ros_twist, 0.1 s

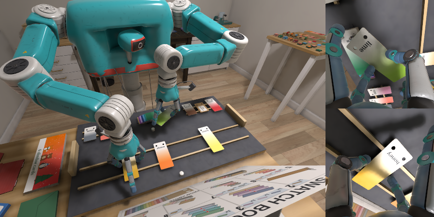R 538 -94 39, 0 0 -100, 0 100 0, 45, tips 0 -29 123, 91 0 113, 0 29 123, -96 0 108. L 406 84 95, 1 0 -100, 84 55 1, 30, tips 0 22 123, 75 0 121, 0 -22 123, -78 0 121. Base. Camera 825 -70 495, -72 24 -65, 31 95 -1

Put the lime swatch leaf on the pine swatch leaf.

right_twist: {linear: {x: 0.000, y: 0.000, z: 0.000}, angular: {x: 0.00, y: 0.00, z: 0.00}}
right_gripper: {position: 0.045}
right_thumb: {thumb_x: 0.000, thumb_y: 0.000, thumb_z: 0.000}
right_index: {index_x: 0.000, index_y: 0.000, index_z: 0.000}
right_middle: {middle_x: 0.000, middle_y: 0.000, middle_z: 0.000}
right_ring: {ring_x: 0.000, ring_y: 0.000, ring_z: 0.000}
left_twist: {linear: {x: -0.165, y: -0.002, z: -0.024}, angular: {x: 0.00, y: 0.08, z: -1.33}}
left_gripper: {position: 0.016}
left_thumb: {thumb_x: 0.000, thumb_y: 0.000, thumb_z: 0.000}
left_index: {index_x: 0.000, index_y: 0.000, index_z: 0.000}
left_middle: {middle_x: 0.000, middle_y: 0.000, middle_z: 0.000}
left_ring: {ring_x: 0.000, ring_y: 0.000, ring_z: 0.000}
cmd_vel: {linear: {x: 0.000, y: 0.000}, angular: {z: 0.00}}
